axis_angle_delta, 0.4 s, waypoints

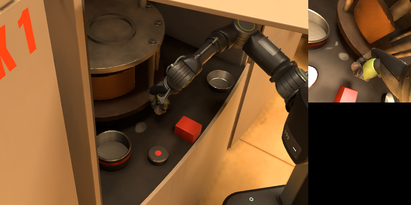R 489 -250 113, -15 11 -98, 51 -84 -17, 20, tips 17 33 113, 25 73 114, 9 65 116, -12 48 55, -26 46 51. Camera 742 703 1144, -16 -68 -72, -98 19 4

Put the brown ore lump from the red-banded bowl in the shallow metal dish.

position: -8.9 -5.6 -0.2; rotation: -0.01 0.09 -1.00 10.8; gripper: 0.5; thumb: 0.1 1.9 -0.7; index: 0.0 -0.2 0.0; middle: -0.2 -1.6 -0.6; ring: 0.0 -0.1 0.0; little: 0.0 0.0 0.0
